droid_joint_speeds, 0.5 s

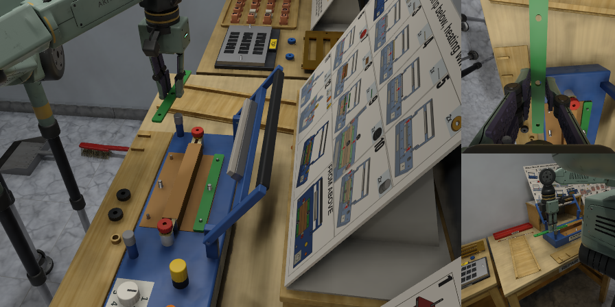R joints 78 112 -63 130 124 -95 -26, 536 -28 154, 0 -1 -100, 100 -9 0, 19. Torso joints 582. Base. Camera 793 -822 660, -13 76 -64, 99 14 -4

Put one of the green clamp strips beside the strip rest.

[-0.66, -0.03, -0.01, -0.01, -0.03, -0.01, 0.71, 0.89, 0.004, 0.000, 0.000, 0.000]
